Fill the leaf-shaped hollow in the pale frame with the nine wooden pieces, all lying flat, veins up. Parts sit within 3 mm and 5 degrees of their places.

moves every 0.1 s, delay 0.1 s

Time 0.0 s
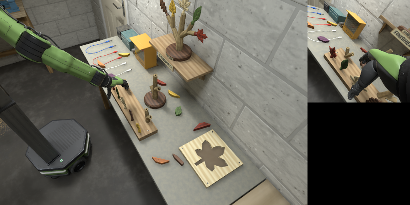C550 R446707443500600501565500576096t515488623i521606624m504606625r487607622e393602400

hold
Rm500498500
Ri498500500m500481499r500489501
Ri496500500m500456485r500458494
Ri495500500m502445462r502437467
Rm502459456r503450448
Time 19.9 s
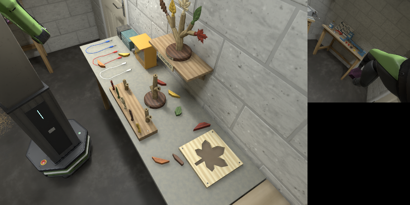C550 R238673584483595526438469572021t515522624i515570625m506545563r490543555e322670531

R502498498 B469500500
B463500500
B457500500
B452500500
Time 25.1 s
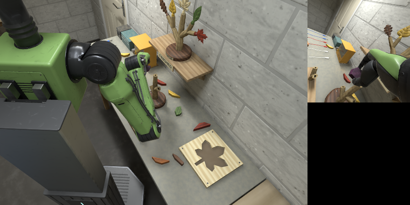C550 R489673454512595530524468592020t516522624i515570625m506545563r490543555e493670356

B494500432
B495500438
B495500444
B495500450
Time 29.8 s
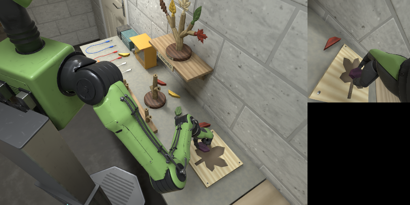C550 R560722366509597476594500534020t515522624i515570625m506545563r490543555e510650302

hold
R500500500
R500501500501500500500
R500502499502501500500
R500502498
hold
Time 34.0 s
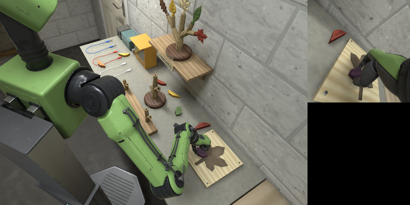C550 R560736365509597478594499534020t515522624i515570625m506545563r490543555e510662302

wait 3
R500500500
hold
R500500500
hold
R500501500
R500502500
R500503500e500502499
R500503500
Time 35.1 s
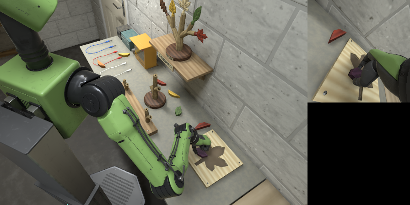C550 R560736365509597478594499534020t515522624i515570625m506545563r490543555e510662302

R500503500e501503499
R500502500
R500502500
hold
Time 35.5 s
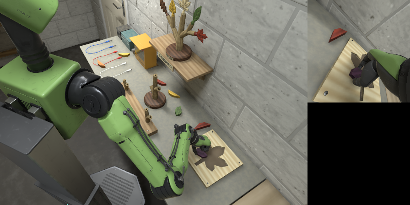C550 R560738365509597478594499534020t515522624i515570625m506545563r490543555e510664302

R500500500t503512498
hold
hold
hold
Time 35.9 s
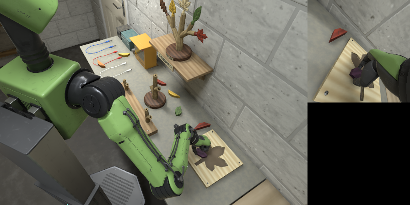C550 R560738365509597477594499534020t514522624i515570625m506545563r490543555e509664302

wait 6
Ri502489498
Rt501505499i501495499
Rt500499500i499500500
Rt500498500i500501500
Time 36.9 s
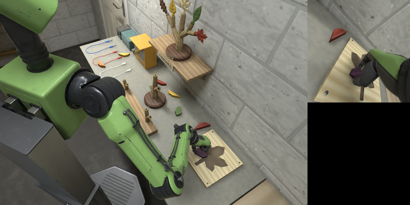C550 R560738365509597477594499534021t514522624i515571625m506545563r490543555e509664302

Rt500497500i500502500
Rt500496500i500503500
Rt501494500i500505500m500499503r500499503
Rt501494500m500499506r500499505
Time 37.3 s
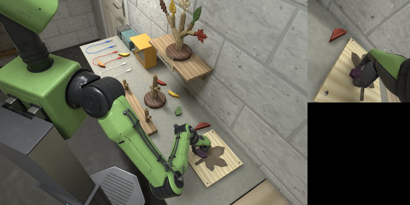C550 R560738365509597478594499534025t514520624i514574625m506545563r490543555e509664302

Rr500499506
Rt501496501m500500506r500499506
Rm500500506r500499505
Rt501498500r500499504
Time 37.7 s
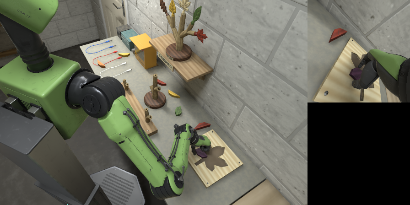C550 R560738365509597478594499534030t514515624i514577625m506544570r490541563e509664302

Rt502499500m500500503
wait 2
R500499500
R500494500t502500500e500494500
R501486500e501485500
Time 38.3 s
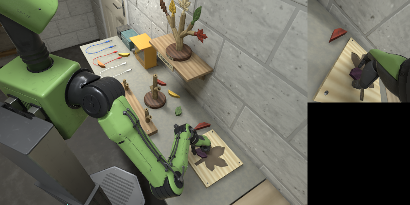C550 R560738365509597477594500534031t515515624i515577625m506543574r490541566e509664302

R501477500t500501500e501478499
R500473500t499501500e502474499
R500472500e502474499
R500475500t499501500e501476500
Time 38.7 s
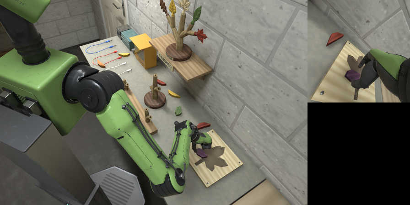C550 R560729365509597478594499534030t516515624i515577625m506543574r490541566e510656302

R500482500e498480501
R500491500
hold
hold
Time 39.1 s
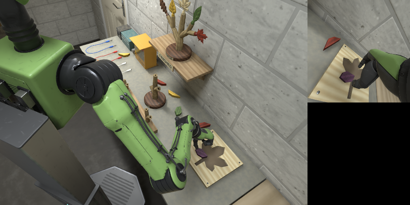C550 R560722365509597478594499534029t515516624i515577625m506543574r490541566e510648302

hold
hold
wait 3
B499500502
B491500514
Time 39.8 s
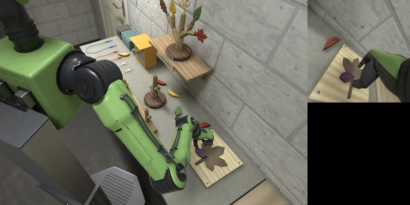C550 R560722365509597478594499534029t515516624i515577625m506543574r490541566e510648302

B480499532
R499499500 B470499549
B465498556
B466498555
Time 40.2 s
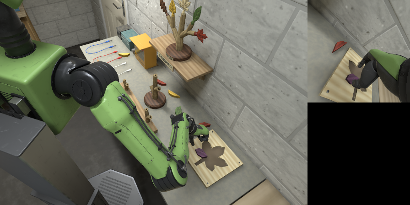C550 R554722372511597478590499543029t515516624i515577625m506543574r490541566e510648303

B473499545
B484499525
hold
R501501501
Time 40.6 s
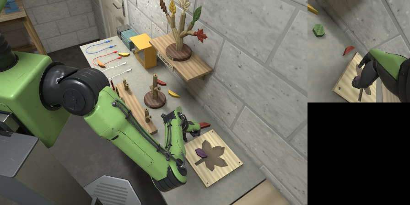C550 R547722377513597480585499553029t515516624i515577625m506543574r490541566e511648305

hold
hold
hold
R499497503502502500500t500496500i501504500
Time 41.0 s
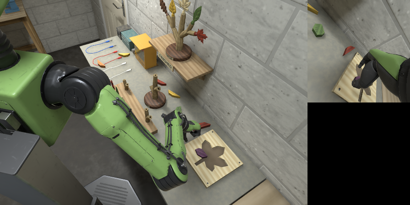C550 R547722377513597480585499552029t515516624i515577625m506543574r490541566e511648304

R498495509503504501500t500495500i501505500
R497493515505505501500i500504500
R496492519506507502500
R495488522508509502500
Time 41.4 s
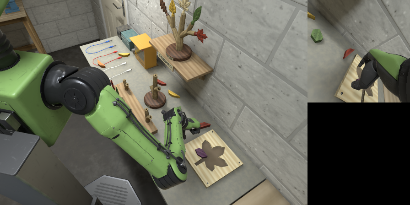C550 R546720381511598485588497547036t515512624i515582625m506544574r490541566e510649306

R493485525510511503500
R493484527511512503500
R494484528511512503500
R494484529510512503500
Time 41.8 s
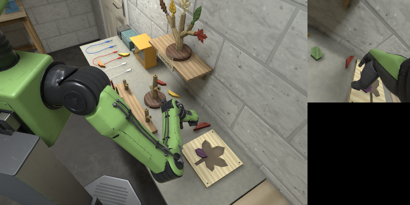C550 R544714392506600497595495532036t515512624i515582625m506544574r490541566e509653312

R494483528510512504500
R493483527511512504500
R493483526511511504500
R493483525510511504500
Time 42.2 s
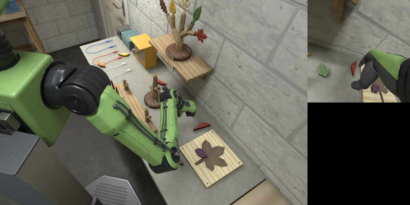C550 R541707404502599512599496514036t515512624i515582625m506544574r490541566e507656320

R493483525510511505500
R494485523509510504500
R495488519507508504500
R496491513505506503500
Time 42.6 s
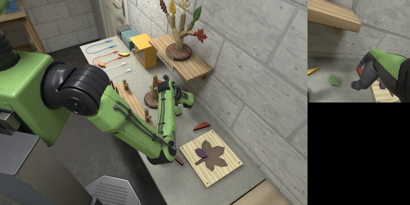C550 R539700415499597525600501499036t515512624i515582625m506544574r490541566e505659328

R498493509504504502500
R499496505503502501500
hold
R499500500
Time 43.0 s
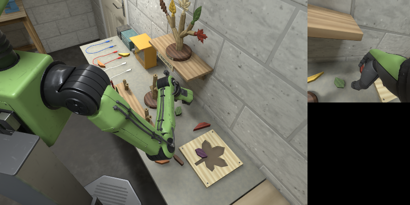C550 R538698419498595530600504494036t515512624i515582625m506544574r490541566e504660332

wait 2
R500500500
R500502500
R500506500e500506501
R500513500e500514501
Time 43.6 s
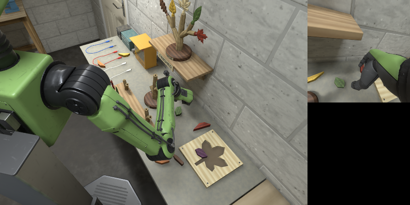C550 R538699419498595530600504495036t515512624i515582625m506544574r490541566e504660331

R500520500e500520501
R500525500e499523500
R499528500e498524500
R499526500e499524501
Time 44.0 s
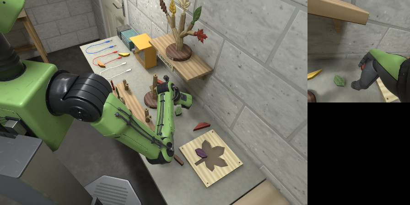C550 R538708418498595530600504495036t515512624i515582625m506544574r490541566e504667331

R499524500e499523501
R500524500e500523501
R500524501e500523501
R500524500e500523501
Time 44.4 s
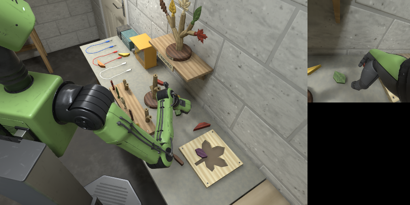C550 R538718418498595530600504495036t515512624i515582625m506544574r490541566e504678331

R499522500e500523501
R499523500e500523501
R500523500e500523501
R500521500e500523501
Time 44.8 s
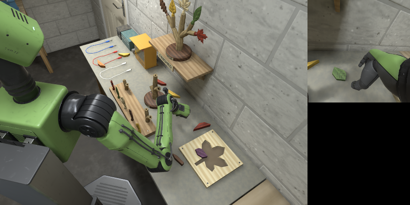C550 R538728418498595530600504495036t515512624i515582625m506544574r490541566e504688331

R500514500e501519502
R499506501
hold
hold
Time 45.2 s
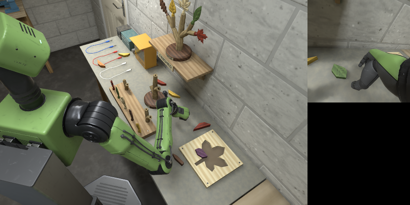C550 R538733419498595530600504495036t515512624i515582625m506544574r490541566e504695332

R500501499
hold
hold
hold
hold
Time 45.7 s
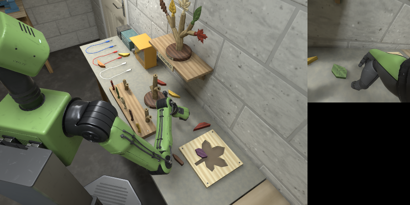C550 R538733418498595530600504495036t515512624i515582625m506544574r490541566e504695331

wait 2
R500499505501499500500
R500497510502497500500
R499495517504495499500
R499494520505494499500
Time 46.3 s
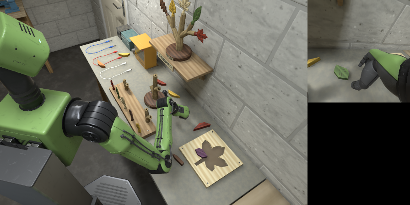C550 R538732421498595532600503497036t515512624i515582625m506544574r490541566e504695333

R500493523506493498500
R501493523506493498500
R500494518505495498500
R499495513503496499500
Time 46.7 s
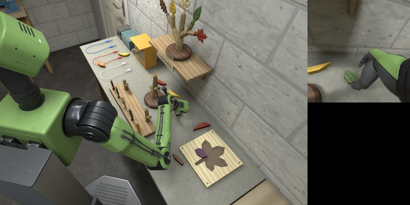C550 R538729431497592539600501507036t515512624i515582625m506544574r490541566e503695336

R499497507
hold
hold
hold
R500502500e500503499
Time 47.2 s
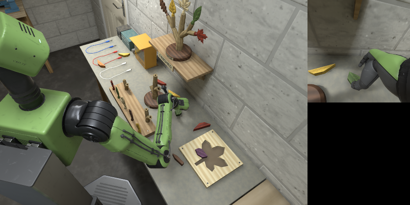C550 R538728433496591541600500510036t515512624i515582625m506544574r490541566e503696338

R499509500e500510499
R499518500e500518499
R500524500e500522499
R500525500e499523499
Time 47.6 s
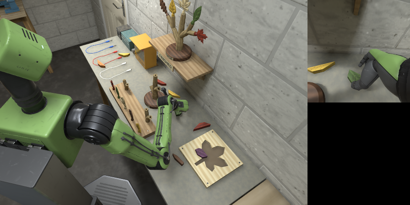C550 R538733433496591541600500510036t515512624i515582625m506544574r490541566e503699338

R500522500e500522500
R499515500e501519500
hold
hold
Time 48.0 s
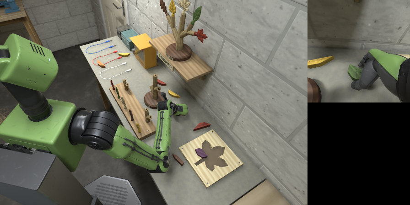C550 R538741433496591541600500509036t515512624i515582625m506544574r490541566e503708338

hold
R500501500
hold
hold
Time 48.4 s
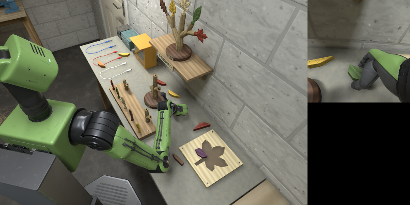C550 R538741433496591541600500509036t515512624i515582625m506544574r490541566e503709338

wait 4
Rt500506500i500495500
hold
Ri500495500
Rt500504500i500495500
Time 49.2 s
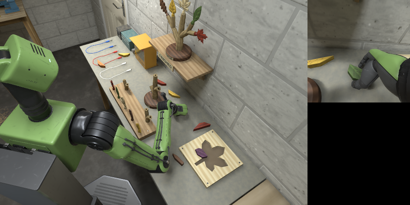C550 R538741433496591541600500509031t515516624i515578626m506544574r490541566e503709338

Rt500504500i500495500
Ri500494500
Rt500504500i500494500
Rt500504500i500494500
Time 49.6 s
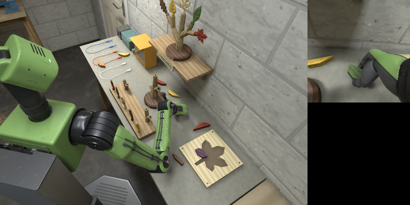C550 R538741433496591541600500509024t515520624i515573626m506543574r490541566e503709338

Rt500503499i500497499
Rt500507498i501493498m500500498r500500498
Rt501511498i502489497m500500497r500500497
Ri502489498m500500497
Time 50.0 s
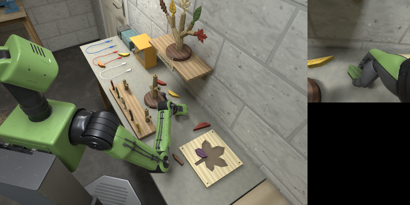C550 R538741433496591541600500509022t515521624i515571625m506544573r490541565e503709338

Rt501512498i501489498m500500497r500500497
Rm500500497r500500497
Rt501511498m500500497
Rm500500497r500501497
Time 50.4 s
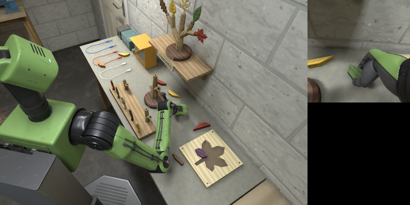C550 R538741433496591541600500509021t515521624i515571625m506544569r490541561e503709338

hold
R500498500m500500497r500501497
R501493500501500499500
R502487498501500498500m500500497r500501498
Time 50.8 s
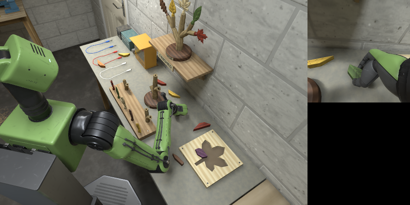C550 R538741433496591541600500509021t515521624i515571625m506544566r490542558e503709338

R505481494501499495500
R508478490501497492500
R513480485501493490500m500501499r500501499
R514485481501491488500
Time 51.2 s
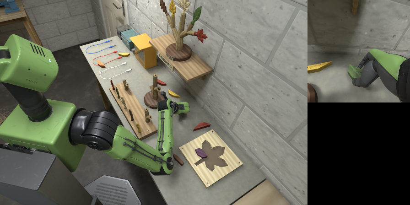C550 R541733430503591542599491513021t515521624i515571625m506544563r490543556e507706335

R513491480500488488500
R511495482499487489500
R509498484498487490500
R507500484497486491500
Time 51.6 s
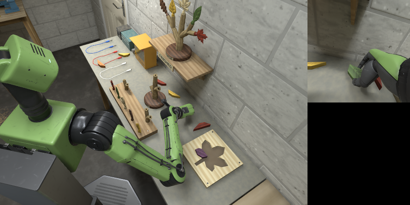C550 R546729422511590542592475529022t515521624i515571625m506545563r490543556e517696321

R505501486496486492500
R504500487495486493500
R503500489495488494500
R502501492496490495500
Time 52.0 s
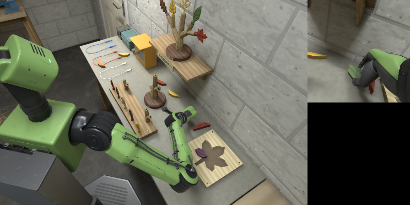C550 R549729416513591539581468548022t515521624i515570625m506545563r490543556e525683313

R502501495497493497500
R501501496497495498500
hold
hold
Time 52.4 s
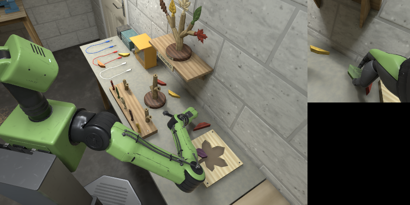C550 R549730414513592536575467557022t515521624i515570625m506545563r490543556e530674311

R500499500500500500500
R500498500
R500494500e500493500
R500488500e500488500
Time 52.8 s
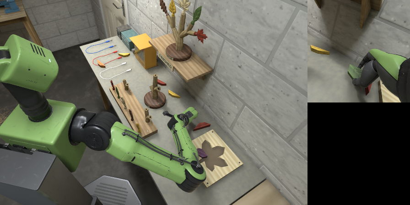C550 R549729414513592536575467558022t515521624i515570625m506545563r490543556e530673311

R500482500e500482500
R500477500e502476501
R500472500e505469501
R500473500e503470501
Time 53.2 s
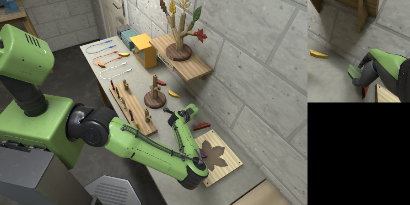C550 R549721414513592536575467558022t515521624i515570625m506545563r490543556e531666311

R499477500e500477500
R499479500e499480500
R500478501e500479500
R500477501e501477500
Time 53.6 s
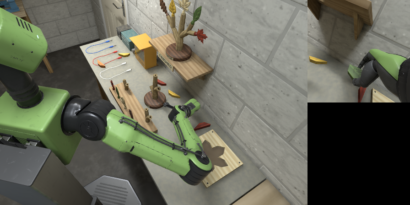C550 R549711414513592536575467558022t515521624i515570625m506545563r490543556e531655311

R500477500e501477500
R500478500e500477500
R500478500e500478500
R500478501e500479500
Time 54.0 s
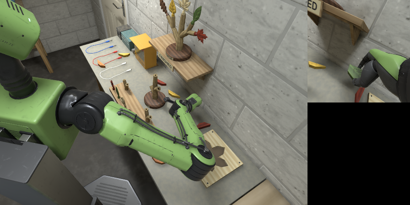C550 R549702414513592536575467558022t515521624i515570625m506545563r490543556e532645311

R499479501e499480500
R499479500e500479500
R500479500e500479500
R500478500e500478500
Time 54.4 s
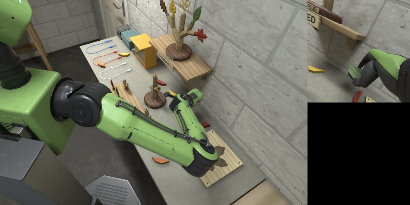C550 R549693414513592536575467558022t515521624i515570625m506545563r490543556e531637311

R500478500e499479500
R500481500e497484499
R500487501e495491499
R499493501
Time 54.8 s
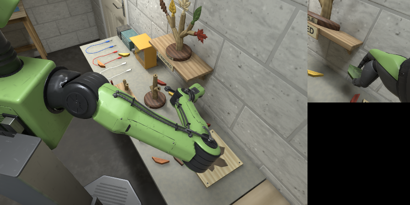C550 R549685414513592536575467558022t515521624i515570625m506545563r490543556e531628311

hold
R500499500
hold
hold
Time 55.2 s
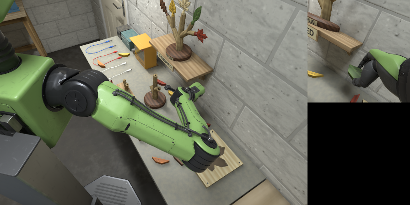C550 R549684414513592536575467558022t515521624i515570625m506545563r490543556e530627311

R500500500
R501504497499499500500
R504510494499498501500
R508517490498498502500
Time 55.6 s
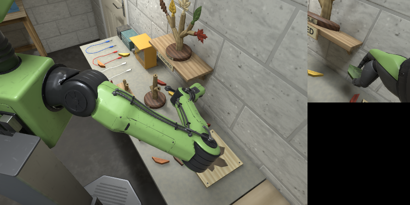C550 R550685413513593535574468559022t515521624i515570625m506545563r490543556e530627311

R511522486498497503500
R513527481497496504500
R515530476496495504500
R516531472497496505500
